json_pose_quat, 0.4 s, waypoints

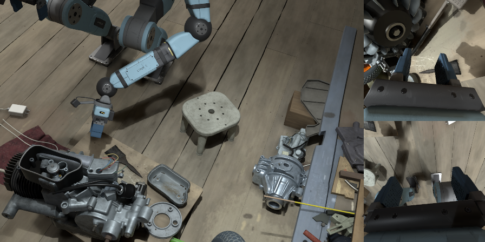R 479 -99 619, 0 0 -100, 0 -100 0, 94. L 628 215 283, 66 4 -75, -64 -50 -59, 46. Camera 1377 787 1451, -62 -20 -76, -39 92 7
{"right": {"position": [0.479, -0.099, 0.619], "rotation": [0.000, 1.000, 0.000, 0.000], "gripper": 0.094}, "left": {"position": [0.628, 0.215, 0.283], "rotation": [0.195, -0.814, 0.461, -0.295], "gripper": 0.046}}

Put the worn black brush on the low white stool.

{"left": {"position": [0.601, 0.234, 0.244], "rotation": [0.171, -0.753, 0.604, -0.196], "gripper": 0.056}}
